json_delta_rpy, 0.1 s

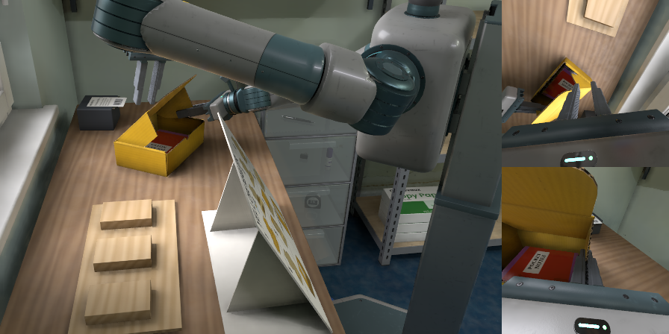R 708 -103 870, 93 8 -36, 9 -100 0, 2. L 657 133 1013, 28 0 -96, 51 85 15, 26. Base. Camera -84 1063 1492, 37 -78 -50, -90 -44 3

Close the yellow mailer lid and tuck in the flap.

{"right": {"grip": 0.00}, "left": {"position": {"x": 4.8, "y": -5.4, "z": 0.8}, "rotation": {"roll": 0.5, "pitch": 2.0, "yaw": -5.3}, "grip": 0.27}}
